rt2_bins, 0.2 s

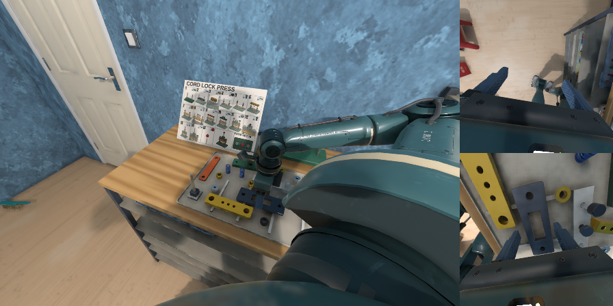R 280 -368 866, 0 0 -100, 43 -90 0, 68. L 365 301 1037, 17 3 -98, 17 -99 0, 110. Base. Head -42 38. Camera 93 -58 1317, 58 -53 -62, -67 -74 0

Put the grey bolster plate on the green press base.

0 128 128 117 128 128 128 98 128 128 128 128 128 128 1 128 128 128 128 128
